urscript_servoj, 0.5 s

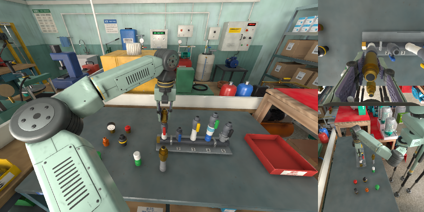R joints -55 114 71 101 62 102 129, 672 -17 189, 0 0 -100, -5 -100 0, 27. Torso joints 615. Base. Camera 245 1 515, 84 1 -54, 2 -100 0
servoj([-0.9549, 1.9922, 1.2376, 1.7614, 1.0797, 1.7862, 2.2547])
rq_move(197)
set_torso([0.615])
set_base([0.000, 0.000, 0.0000])

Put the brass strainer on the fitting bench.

servoj([-0.9527, 2.0116, 1.2247, 1.7394, 1.0626, 1.8029, 2.2626])
rq_move(218)
set_base([0.000, 0.000, -0.0001])
